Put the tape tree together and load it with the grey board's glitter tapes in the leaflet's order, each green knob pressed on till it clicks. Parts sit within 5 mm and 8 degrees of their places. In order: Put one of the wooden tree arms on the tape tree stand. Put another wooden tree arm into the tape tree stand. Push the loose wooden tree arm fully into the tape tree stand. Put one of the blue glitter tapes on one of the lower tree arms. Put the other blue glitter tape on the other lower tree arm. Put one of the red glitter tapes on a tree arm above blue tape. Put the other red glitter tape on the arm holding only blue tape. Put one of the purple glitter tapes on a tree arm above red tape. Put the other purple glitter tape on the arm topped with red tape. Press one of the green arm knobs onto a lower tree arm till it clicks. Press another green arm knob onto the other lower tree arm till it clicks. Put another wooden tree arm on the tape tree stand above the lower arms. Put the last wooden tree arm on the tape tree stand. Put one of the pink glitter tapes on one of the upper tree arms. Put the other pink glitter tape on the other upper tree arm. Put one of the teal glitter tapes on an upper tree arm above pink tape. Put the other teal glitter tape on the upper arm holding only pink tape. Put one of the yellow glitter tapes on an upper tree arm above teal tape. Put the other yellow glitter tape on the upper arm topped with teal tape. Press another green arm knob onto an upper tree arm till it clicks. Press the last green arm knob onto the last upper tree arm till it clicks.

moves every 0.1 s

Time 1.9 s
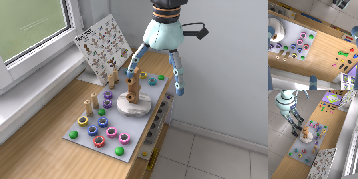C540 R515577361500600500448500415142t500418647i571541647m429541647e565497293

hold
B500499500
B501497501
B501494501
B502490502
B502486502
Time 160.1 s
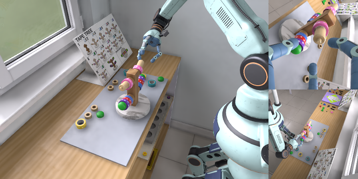C540 R512624465463550422408466521062t500461646i534520647m466519646e564538454

R511512515515504490500
R510515512516504490500
R509518510516504490500
R508519508516504490500
R508521508516504489500
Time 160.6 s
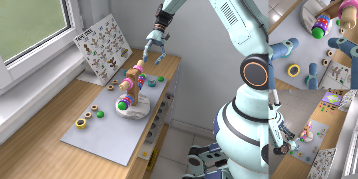C540 R517633472469576443405477521062t500461646i534520647m466519646e566531448

R508521506515504490500
R507522504515504490500
R506523502516503490500
R505523501516503490500
R504522500516504490500
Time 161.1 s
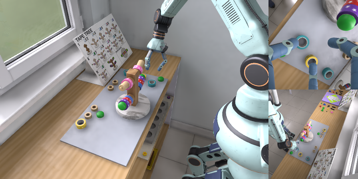C540 R521646475482593468403489523062t500461646i534520647m466519646e563527442

R504522500516505489500
R503521499515504490500
R502518499514503491500
R501515499512503492500
R500512499510503494500
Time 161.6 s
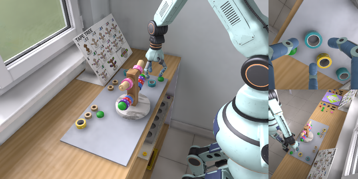C540 R523656475497600495404498528062t500461646i534520647m466519646e558526437

R500507499506502496500
hold
R500501500
hold
hold
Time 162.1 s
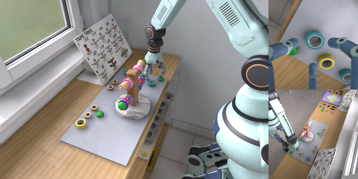C540 R523658475500600500404500530062t500461646i534520647m466519646e556527436

R499507499
R498514498
R497520498
R498522499
R499520500501500500500
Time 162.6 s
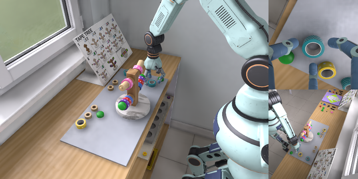C540 R522667475500600500404500530062t500461646i534520647m466519646e553532439

R500516500
R500509500
hold
hold
hold
Rt500511500i489493499m510494500
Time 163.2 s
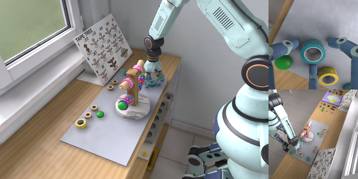C540 R522670475500600500404500530062t500461646i533520647m466519646e551535440

hold
Rt500511500i490494499m511494500
Rt500504499i494497498m506497498
Rt500516494i480488490m520489490
Rt500527487i467481479m533481479
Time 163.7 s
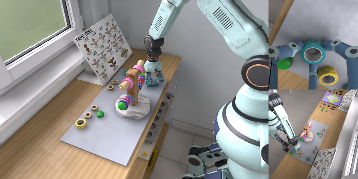C540 R522670475500600500404500530039t500472646i524513646m476514646e551535440

R500496500t500530484i463479474m536479475
R500490500t500530484m536479475
R500485500497499502500
R501483501491498505500t500529485m535480476
R500480502487497508500
